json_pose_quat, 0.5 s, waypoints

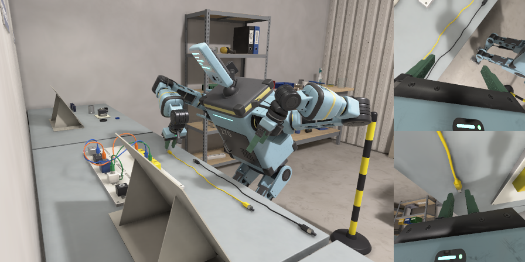R 431 -104 904, -1 -54 -84, 100 -1 -1, 27. L 313 393 1035, 20 -43 -88, -90 -43 1, 110. Base. Camera 1016 1109 1354, -51 -82 -27, -85 52 1
{"right": {"position": [0.431, -0.104, 0.904], "rotation": [0.197, 0.682, 0.675, -0.202], "gripper": 0.027}, "left": {"position": [0.313, 0.393, 1.035], "rotation": [0.132, 0.821, -0.517, 0.202], "gripper": 0.110}, "base": [0.000, 0.000, 0.000]}

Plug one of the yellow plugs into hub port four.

{"right": {"position": [0.427, -0.108, 0.884], "rotation": [0.196, 0.682, 0.675, -0.201], "gripper": 0.024}}
